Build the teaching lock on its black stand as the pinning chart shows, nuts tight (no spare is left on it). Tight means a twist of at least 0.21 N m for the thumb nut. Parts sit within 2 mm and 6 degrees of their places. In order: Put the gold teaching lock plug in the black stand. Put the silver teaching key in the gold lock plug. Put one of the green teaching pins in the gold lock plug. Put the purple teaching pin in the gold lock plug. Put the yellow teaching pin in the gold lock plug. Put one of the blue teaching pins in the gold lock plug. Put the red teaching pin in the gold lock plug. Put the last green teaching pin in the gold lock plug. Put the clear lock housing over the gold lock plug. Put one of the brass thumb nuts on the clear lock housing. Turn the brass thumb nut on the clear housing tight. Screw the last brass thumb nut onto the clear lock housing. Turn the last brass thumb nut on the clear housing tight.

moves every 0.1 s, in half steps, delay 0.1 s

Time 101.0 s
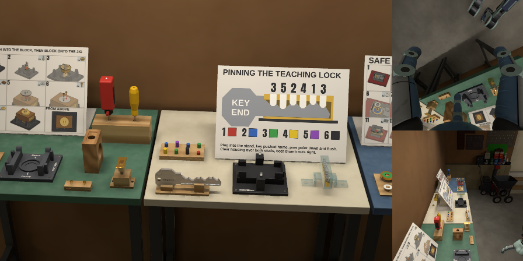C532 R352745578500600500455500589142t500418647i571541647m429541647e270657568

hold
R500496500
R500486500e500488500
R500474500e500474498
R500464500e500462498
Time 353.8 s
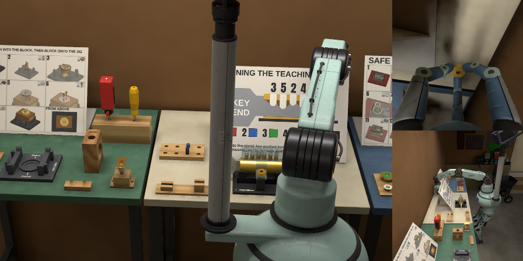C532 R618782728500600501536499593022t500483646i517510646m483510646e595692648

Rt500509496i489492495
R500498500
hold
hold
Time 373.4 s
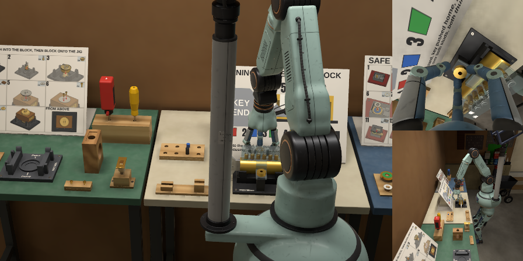C532 R552768660500600507495507400033t500476647i516519646m479512647e561630613

R512502507i503494500
R508502508i505495501
R505502510i505496501
R503502512i504499501m506496498
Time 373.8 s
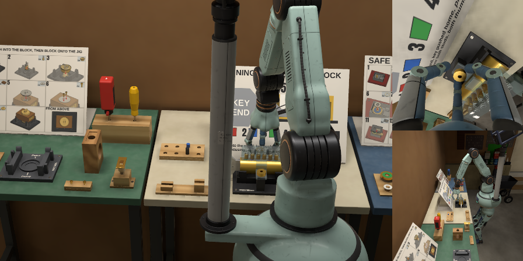C532 R554768661500600507495507400035t500476647i518514646m474515648e562631614

R505502514m507495498
R507500514m508495497
R509500512m510495497
R509502510m511495497
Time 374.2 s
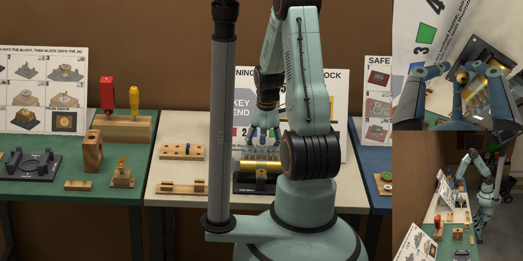C532 R555768663500600507495507400037t500476647i521512646m473514648e563631615

R508500508m512496497
R510500507m512498497
R507500510
R499500512
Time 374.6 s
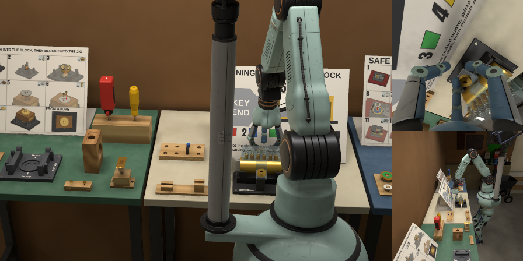C532 R556769665500600507495507400032t500476647i521513646m479509646e563632616

R484500509m505502498
R474500503m501502499
R470500500m495502502
R470500498m493502502
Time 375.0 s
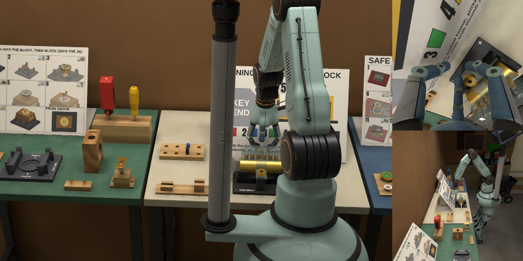C532 R554769667500600507495507400028t500476647i521513646m486510644e562633616

R478500493m494501502
R487500487
R497500486
R503500488
